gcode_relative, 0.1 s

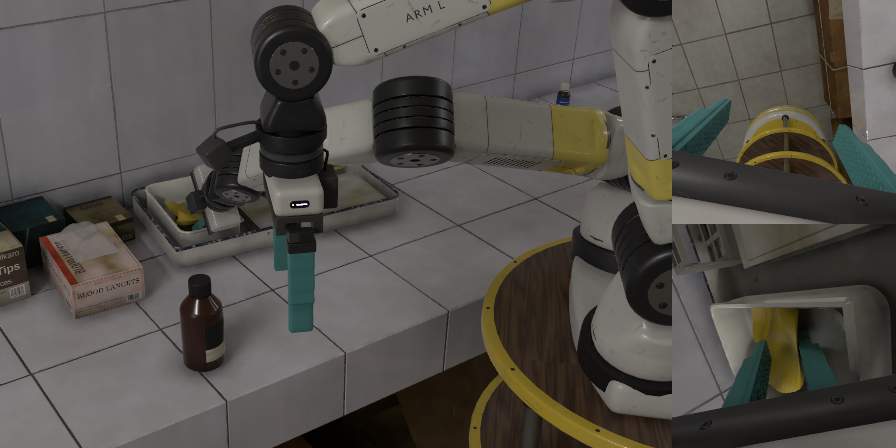R 805 -249 36, 49 -59 -64, -41 49 -77, 30. L 500 344 292, 0 0 -100, 35 -94 0, 110. Camera 313 1186 841, 14 -87 -48, -98 -17 2

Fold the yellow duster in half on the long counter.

T1 G91 G1 X-3.9 Y4.4 Z2.7 A0.0 B0.0 C0.0 S35.9
